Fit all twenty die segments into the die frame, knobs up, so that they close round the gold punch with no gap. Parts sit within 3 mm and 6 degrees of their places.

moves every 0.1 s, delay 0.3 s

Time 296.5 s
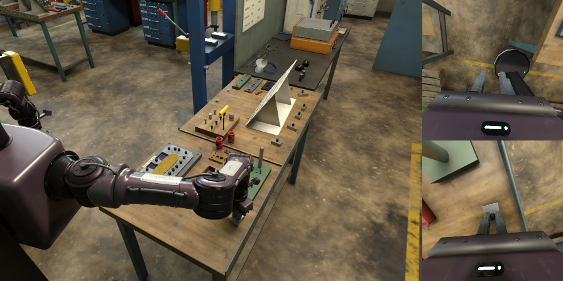C540 R519739414500600500568500427012e497632353 L324696460500600500591500458031e256614436

R481462507500514500500
R468472515500515499500
R457487521500515500500
R454495523500514500500
R456496522500514500500
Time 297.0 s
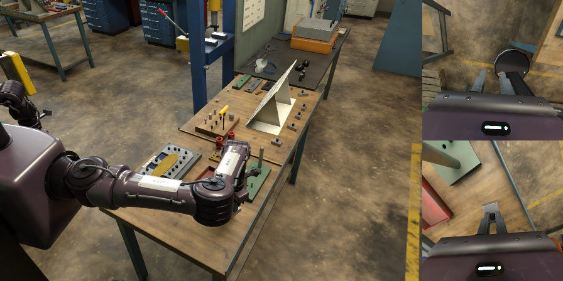C540 R512724418500600501551500414012e497632349 L324695460500600500591500458031e256614436

R457496522500514500500
R457497521500514500500e502493532
R457497524500514500500 Le501500501
R457497528500514501500e498494542
R458497530500514501500 Le501502501
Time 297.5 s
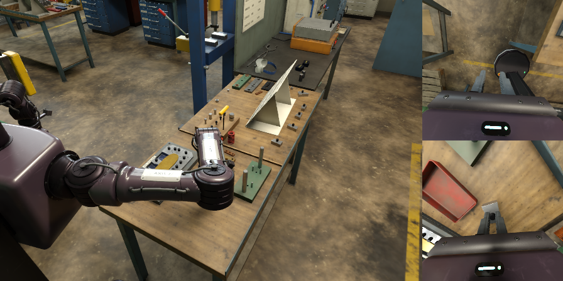C540 R487723431501600500526500403012e498630362 L324696460500600500591500458031e256613436

R459496532501514500500e491493547
R461498531500514500500 Le501503500
R462496533501514500500e484496547
R463498530500514500500
R463495533501514500500e478493545
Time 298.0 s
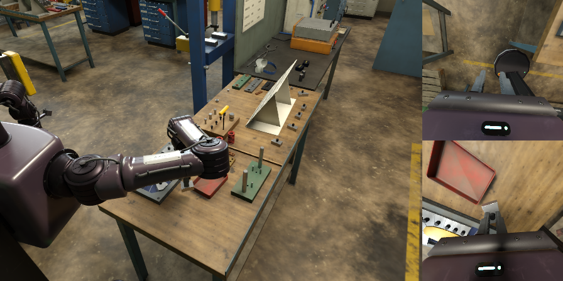C540 R465722448500600500499500400012e495628385 L324696461500600500591500458031e256613436

R463498532500514500500e473493545 Le501502501
R464497535500514500500
R463497535500514500500e468501540
R462496534501514500500e464495538
R463498532501513500500
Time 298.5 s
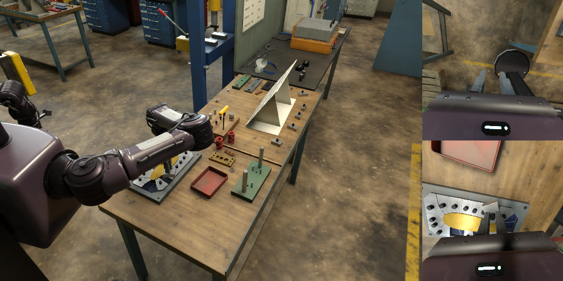C540 R444722466500600499472499404012e482626409 L324696460500600500591500458031e256614436

R466500529501513500500
R475508520500512500500
R485516512500509500500e478511515
R494515506501506500500
R500510501501503500500
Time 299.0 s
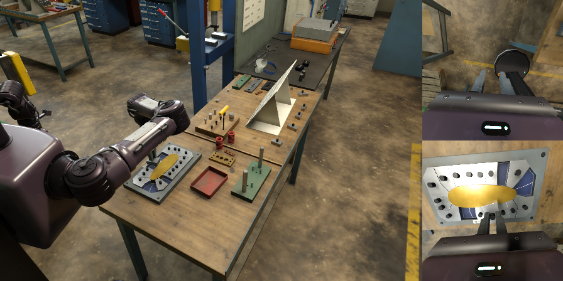C540 R425723483501600499449500414012e463627426 L324696460500600500591500458031e256614435

R502504498
R501500498
hold
hold
R501499498500501500500
